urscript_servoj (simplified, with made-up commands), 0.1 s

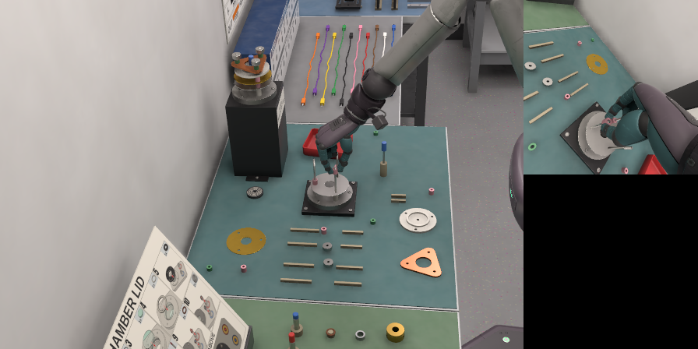R joints 6 33 -7 110 80 23 -106, 553 -23 124, 0 -1 -100, 92 39 -1, 1, tips 16 35 124, 16 56 126, 7 45 63, -10 42 56, -22 42 51. Torso joints 754. Base. Camera 308 1378 1180, 23 -77 -60, -97 -23 -8
servoj([0.1039, 0.5821, -0.1188, 1.9217, 1.3991, 0.4031, -1.8498])
rq_move(252)
set_thumb([0.016, 0.035, 0.124])
set_index([0.016, 0.056, 0.126])
set_middle([0.007, 0.045, 0.063])
set_ring([-0.010, 0.042, 0.056])
set_little([-0.022, 0.042, 0.051])
set_torso([0.754])
set_base([0.000, 0.000, 0.0000])

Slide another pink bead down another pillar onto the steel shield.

servoj([0.1032, 0.5812, -0.1187, 1.9224, 1.3987, 0.4028, -1.8493])
rq_move(255)
set_thumb([0.016, 0.036, 0.123])
set_index([0.016, 0.055, 0.125])
set_ring([-0.011, 0.043, 0.056])
set_little([-0.021, 0.041, 0.051])
